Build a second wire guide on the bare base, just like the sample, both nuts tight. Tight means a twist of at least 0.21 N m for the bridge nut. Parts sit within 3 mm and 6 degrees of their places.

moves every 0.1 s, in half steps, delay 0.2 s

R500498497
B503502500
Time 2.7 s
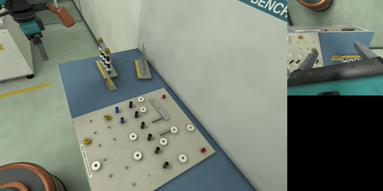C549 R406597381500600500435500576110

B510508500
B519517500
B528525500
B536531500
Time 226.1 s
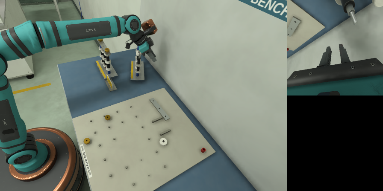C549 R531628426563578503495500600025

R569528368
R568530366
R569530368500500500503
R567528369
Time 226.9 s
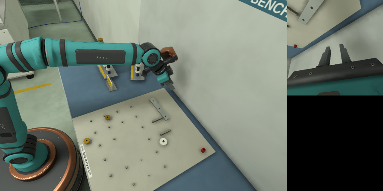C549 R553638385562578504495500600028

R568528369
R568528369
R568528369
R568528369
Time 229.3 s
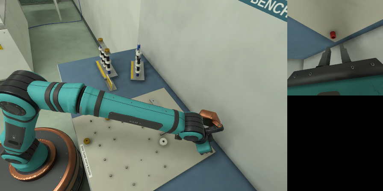C549 R590659317563578503495500600028

hold
R498506500
R498516500
R496534501
R496546499
R496546499
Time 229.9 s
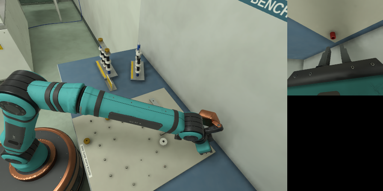C549 R590660317563578503495500600028

R496536499
R496522501
R496512501
R498506500
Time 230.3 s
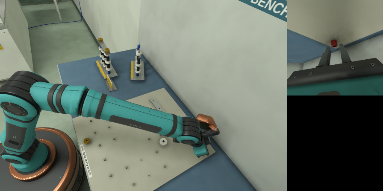C549 R590668317563578503495500600028

hold
hold
R498496500500500500472
hold
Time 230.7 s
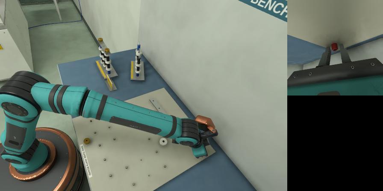C549 R590670317563578503495500600028

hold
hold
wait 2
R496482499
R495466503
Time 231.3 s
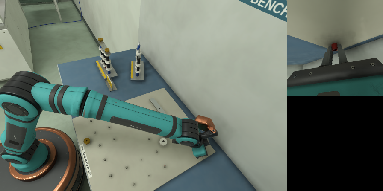C549 R590670317562578503495500600017

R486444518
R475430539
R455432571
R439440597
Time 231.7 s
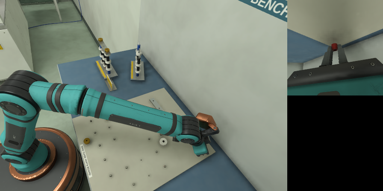C549 R589665318563578503495500600017

R427450615
R423456624
R422456626
R422456626
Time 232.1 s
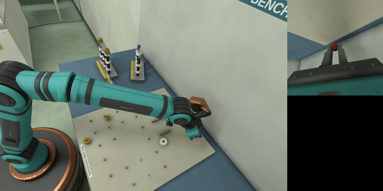C549 R580655333563578503495500600017

R420456627
R420456627
R420456627
R422456627
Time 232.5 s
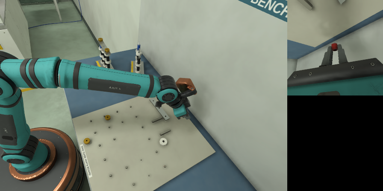C549 R568649353563578503495500600017

R422456627
R422458627
R421456627
R420456627
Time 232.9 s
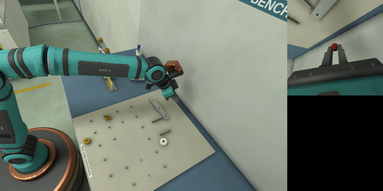C549 R556643374563578503495500600017

R421456627
R422456627
R422458627
R422458627
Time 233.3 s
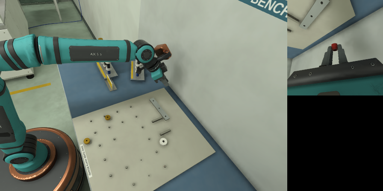C549 R544636394563578503495500600017

R420456627
R420456627
R420458627
R422458627
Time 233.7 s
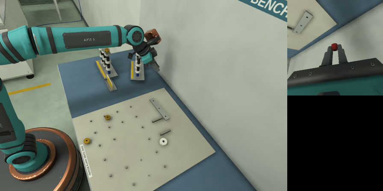C549 R530629417563578503495500600017

R422458627
R422460625
R427468619
R431480610
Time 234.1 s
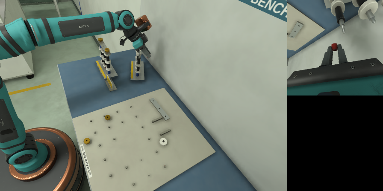C549 R518623437563578503495500600017

R447496585
R463510559
R479510530
R491506513
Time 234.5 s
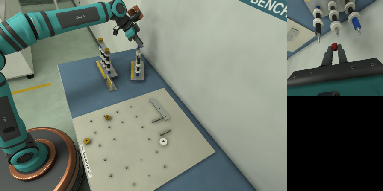C549 R510621451563578503495500600017

hold
hold
hold
hold
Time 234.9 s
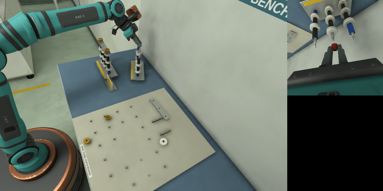C549 R508622454562578503495500600017

hold
hold
R499498496
R499498494
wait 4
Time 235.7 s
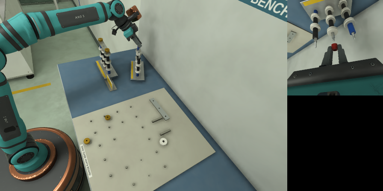C549 R508623453563578503495500600017

R500508500
R500518500
R500528500
R498534499
R498530499
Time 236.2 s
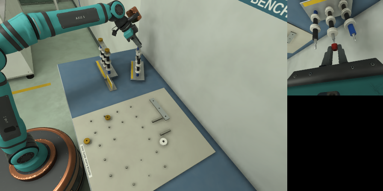C549 R508624453562578503495500600017

R498524499
R498514499
hold
hold
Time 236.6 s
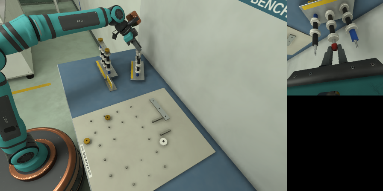C549 R508629454563578503495500600017

hold
R500502498
R500508498
R500512498
R500512498
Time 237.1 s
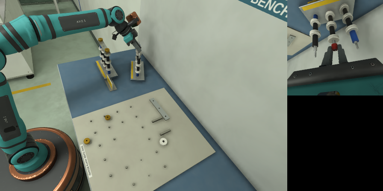C549 R508630454562578503495500600017

R498510499
R498508499
hold
R500500498500500500510
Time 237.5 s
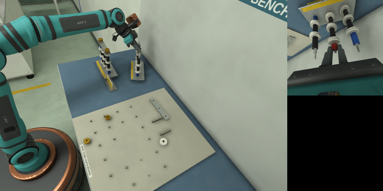C549 R508632454562578503495500600017

R500498498500500500508
hold
hold
hold
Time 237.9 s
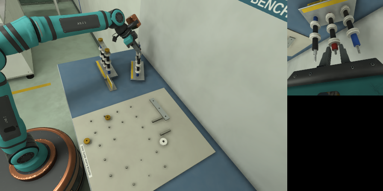C549 R508633453562578503495500600025

hold
R498484499
R498468499
R499440496
R502422489500502500503
R508428465500504498500
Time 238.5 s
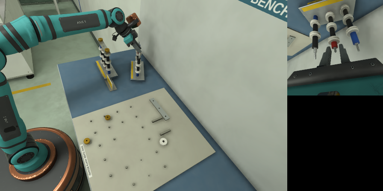C549 R508631454562578503495500600025

R515452436500508500500
R525484403500512500500
R532512380500516500503
R535528365500516500500
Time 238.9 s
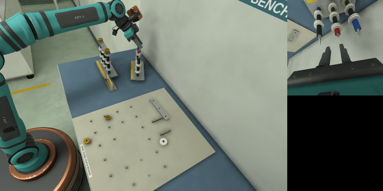C549 R510621448563578501498500600028

R534534360499518498500
R536538360499518498500
R535538358499518498503
R536538358500518500500
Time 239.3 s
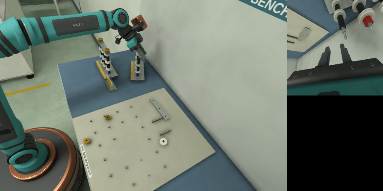C549 R515625427563578496506500600031

R535538358500518500500
R535536360500518500500
R535538361500518500504
R534538361498518501500
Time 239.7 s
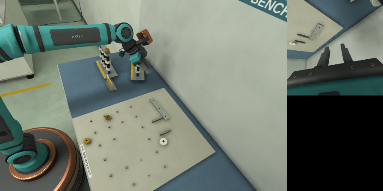C549 R522633402562578490517499599034

R533538359498518501500
R535538360497516499500
R534538360499516498504
R535538359499518498500
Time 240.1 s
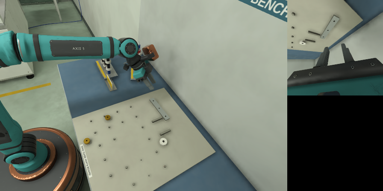C549 R527638383560578485525500597038

R533538360499518498500
R536536360499518498500
R533538361498518501504
R533540363498516501500
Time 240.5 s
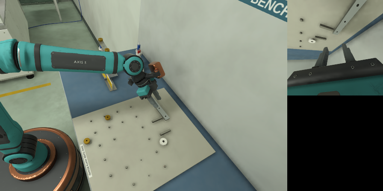C549 R533645360559578479534499594042

R533542367500516500500
R530546376499514498500
R528548391499510498500
R520544418
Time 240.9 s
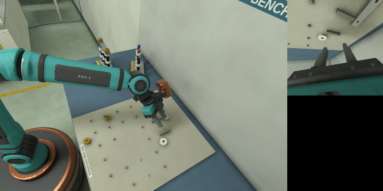C549 R539652339557578474542499591046

R512532445499504499500
R504518469
hold
hold
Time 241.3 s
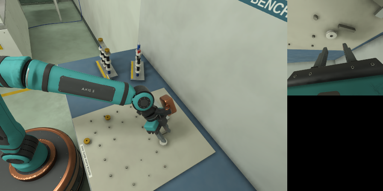C549 R543659326556578472545500589046

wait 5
R497496503
hold
hold
hold
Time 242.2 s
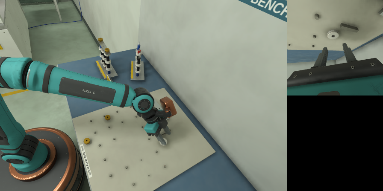C549 R543660325556578471546500589046

hold
R497506500
R497516500
R497534500
R497546500
